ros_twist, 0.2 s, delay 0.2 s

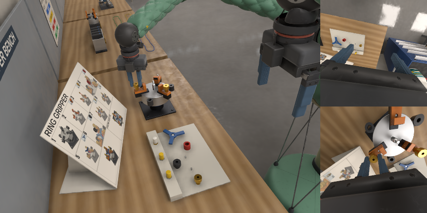R 907 -225 153, 0 0 -100, -93 37 0, 24. L 655 301 376, 0 0 -100, 0 100 0, 110. Camera 964 657 686, -13 -78 -61, -97 24 -10

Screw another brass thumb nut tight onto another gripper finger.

right_twist: {linear: {x: -0.002, y: 0.001, z: 0.002}, angular: {x: 0.00, y: -0.01, z: 0.02}}
right_gripper: {position: 0.037}
left_twist: {linear: {x: -0.002, y: 0.001, z: 0.001}, angular: {x: 0.00, y: 0.00, z: 0.00}}
left_gripper: {position: 0.110}
